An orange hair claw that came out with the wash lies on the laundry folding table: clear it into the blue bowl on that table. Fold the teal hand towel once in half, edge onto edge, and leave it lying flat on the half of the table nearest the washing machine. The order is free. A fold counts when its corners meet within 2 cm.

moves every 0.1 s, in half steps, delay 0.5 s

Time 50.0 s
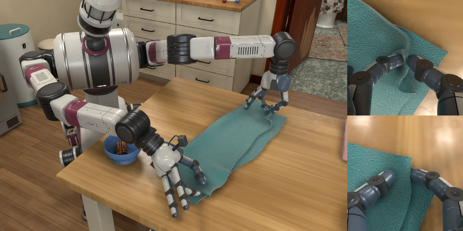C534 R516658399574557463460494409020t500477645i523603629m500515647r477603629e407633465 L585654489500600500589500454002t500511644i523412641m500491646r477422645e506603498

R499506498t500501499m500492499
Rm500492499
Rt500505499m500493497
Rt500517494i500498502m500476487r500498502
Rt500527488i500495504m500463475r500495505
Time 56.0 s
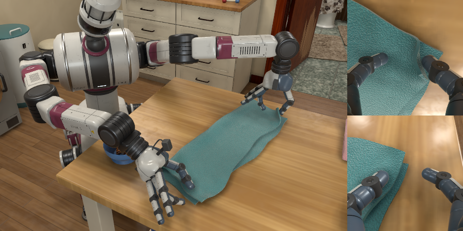C534 R506656392574557463460493409045t500468645i523602630m500531647r477599632e400632461 L586653488500600500589500454047t500533645i523398629m500468646r477400631e508603499

R498496494 L505498496
R498496494 L505498496
R498498494 L506498498
hold
hold
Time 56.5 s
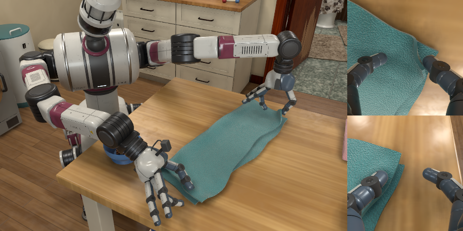C534 R505655391574557463460493409045t500468645i523601630m500531647r477602629e400632461 L587653488500600500589500454046t500532645i523397629m500469646r477397629e509603499

hold
R498484501 L500482500
R494468502 L500464500
R490454506e490482498 L498450501e506484510
R486448508e485480495 L497442503e507482512
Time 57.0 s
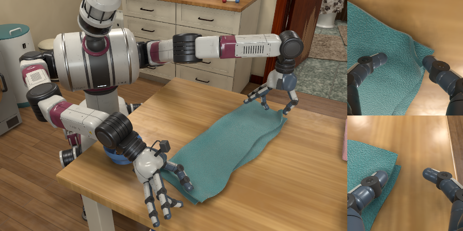C534 R505654390574557463460493409045t500468645i523601630m500531647r477602629e401632462 L589652487500600500589500454046t500532645i523397629m500469646r477397629e510603500

R479438511e472472490 L494430507
R471426519 L489416509
R466418523 L486406512
R466422523 L486410512
R473438518 L490428508
